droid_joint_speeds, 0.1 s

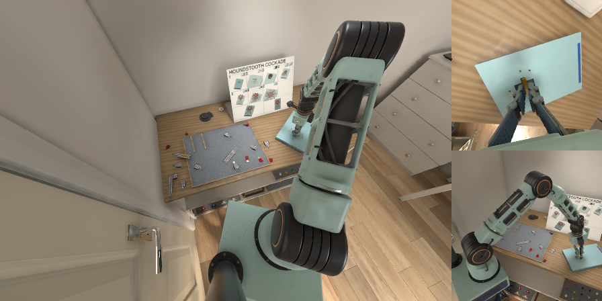R joints 3 51 -6 93 -14 28 -60, 598 -132 52, 13 -21 -97, 89 -40 21, 9. Torso joints 430. Base. Camera -14 150 730, 50 11 -86, 22 -98 0

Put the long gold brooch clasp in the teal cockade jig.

[0.02, 0.02, 0.00, 0.00, 0.00, -0.02, -0.01, 1.00, 0.000, 0.000, 0.000, 0.00]
